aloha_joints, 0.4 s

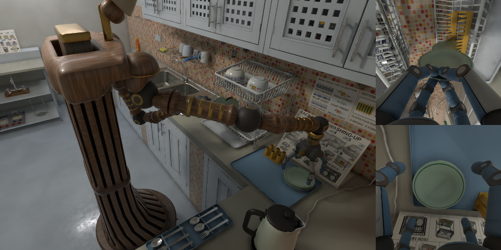R joints 51 83 -105 43 97 -75 -60, 784 -657 108, -1 0 -100, 62 78 0, 180, tips 0 -100 179, 100 0 179, 0 99 179, -99 0 179. L joints 33 17 -85 122 -47 -88 94, 662 9 236, 93 20 -30, -9 -66 -74, 5, tips 0 12 178, 11 1 178, -1 -13 178, -12 -1 179. Torso joints 406. Base. Camera -223 -1110 980, 44 72 -54, 85 -52 0
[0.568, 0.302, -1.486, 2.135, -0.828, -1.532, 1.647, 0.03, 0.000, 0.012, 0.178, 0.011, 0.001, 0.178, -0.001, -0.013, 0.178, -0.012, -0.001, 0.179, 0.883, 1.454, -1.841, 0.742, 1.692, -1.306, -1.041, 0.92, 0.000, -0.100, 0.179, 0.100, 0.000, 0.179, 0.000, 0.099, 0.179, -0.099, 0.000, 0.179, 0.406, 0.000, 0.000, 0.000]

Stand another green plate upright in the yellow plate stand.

[0.577, 0.299, -1.491, 2.131, -0.831, -1.524, 1.649, 0.00, 0.000, -0.003, 0.169, -0.005, -0.004, 0.168, 0.003, 0.009, 0.163, 0.010, 0.004, 0.164, 0.882, 1.453, -1.841, 0.745, 1.689, -1.304, -1.037, 0.92, 0.000, -0.100, 0.179, 0.100, 0.000, 0.179, 0.000, 0.099, 0.179, -0.099, 0.000, 0.179, 0.406, 0.000, 0.000, 0.000]
